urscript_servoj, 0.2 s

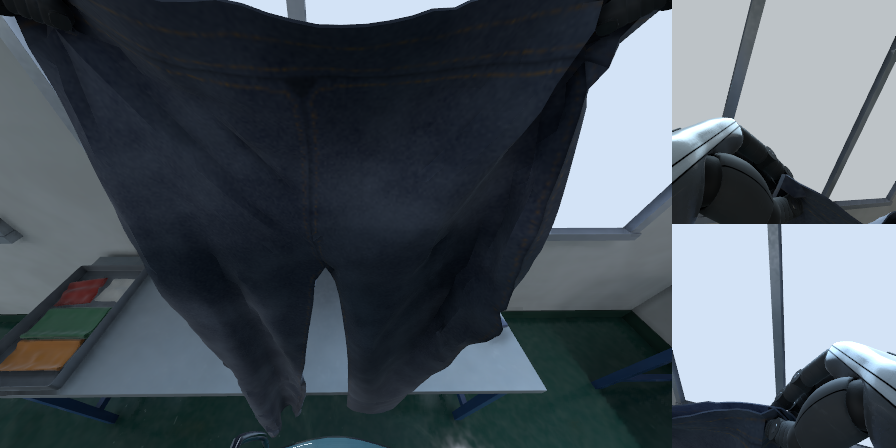R joints 130 68 -62 122 114 -77 85, 280 -166 1026, 10 71 -70, 99 0 14, 0, tips 15 43 122, 20 57 125, 4 55 124. L joints 147 80 -88 127 122 -57 84, 283 171 1027, 4 -88 -47, -100 0 -9, 0, tips 15 -42 122, 20 -55 125, 4 -55 125. Torso joints 746. Base. Head 0 40. Camera 94 0 1013, 77 0 -64, 0 -100 0
servoj([2.2757, 1.1946, -1.0823, 2.1363, 1.9831, -1.3513, 1.4777]) # right
rq_move(255) # right
set_thumb([0.015, 0.043, 0.122]) # right
set_index([0.020, 0.057, 0.125]) # right
set_middle([0.004, 0.055, 0.124]) # right
servoj([2.5666, 1.3990, -1.5435, 2.2176, 2.1213, -0.9876, 1.4642]) # left
rq_move(255) # left
set_thumb([0.015, -0.042, 0.122]) # left
set_index([0.020, -0.055, 0.125]) # left
set_middle([0.004, -0.055, 0.125]) # left
set_torso([0.746])
set_base([0.000, 0.000, 0.0000])
set_head([-0.0004, 0.6985])

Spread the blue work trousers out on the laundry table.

servoj([2.2650, 1.2537, -1.1206, 2.2161, 1.9759, -1.2917, 1.4800]) # right
set_thumb([0.018, 0.064, 0.112]) # right
set_index([0.020, 0.040, 0.118]) # right
set_middle([0.005, 0.049, 0.121]) # right
servoj([2.5357, 1.4528, -1.5586, 2.2896, 2.0921, -0.9520, 1.4605]) # left
set_thumb([0.018, -0.065, 0.111]) # left
set_index([0.020, -0.038, 0.117]) # left
set_middle([0.005, -0.048, 0.121]) # left
set_torso([0.748])
